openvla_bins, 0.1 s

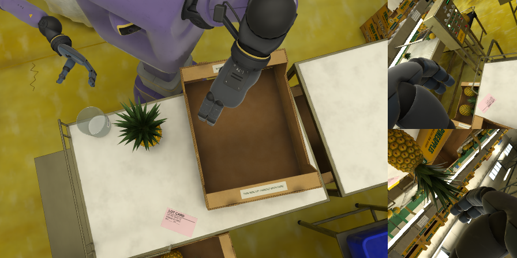R -385 -156 989, -4 98 -19, 100 5 4, 83, tips 17 -11 104, 26 92 107, 7 92 107. L 52 -64 609, 0 18 98, 49 -86 16, 83, tips 17 11 104, 26 -92 107, 7 -92 107. Camera 1228, 0 -18 -98

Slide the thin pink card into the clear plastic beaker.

127 127 133 134 132 129 255 128 128 128 128 128 128 128 128 128 128 128 128 128 128 128 255 128 128 128 128 128 128 128 128 128
